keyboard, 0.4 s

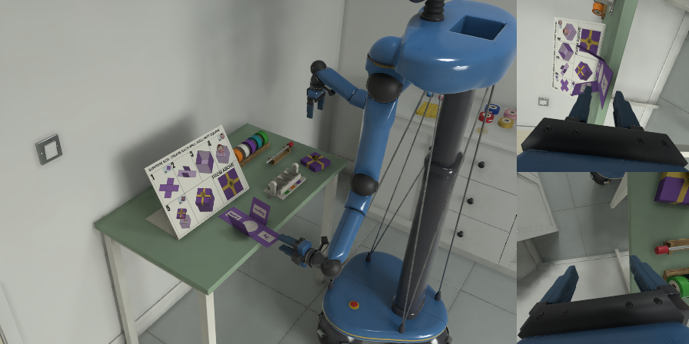R 286 1213 2256, 0 100 0, -56 0 -83, 94. L 103 1340 1460, -72 12 68, 13 99 -4, 40. Base. Camera 1356, 1 57 82, 100 -1 0

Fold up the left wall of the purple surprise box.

L> a8 f10 w3 i1 j5
